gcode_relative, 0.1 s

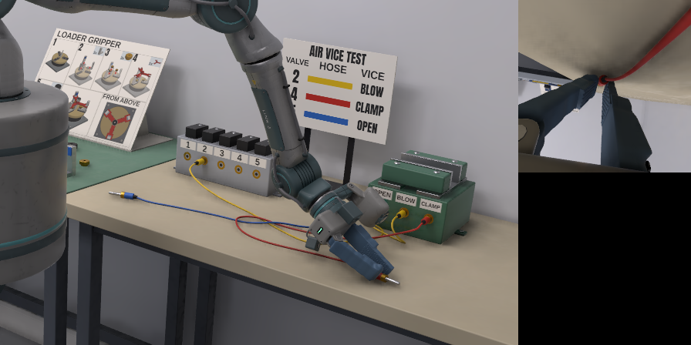R 568 -484 19, 3 -85 -53, 100 -2 8, 12. Camera -696 -1135 607, 76 58 -29, 62 -78 9

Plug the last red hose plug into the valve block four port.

G91 G1 X-0.4 Y3.1 Z7.9 A-0.1 B-0.4 C0.5 S8.2
